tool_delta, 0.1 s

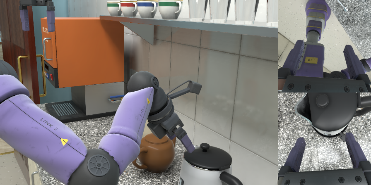R 101 300 639, 52 82 26, 45 0 -90, 68. L -266 47 787, 0 100 0, 95 0 -31, 68. Camera 568, 0 27 96, 100 -1 0

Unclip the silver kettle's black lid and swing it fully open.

R508500511500508500491 L500500500500500500500
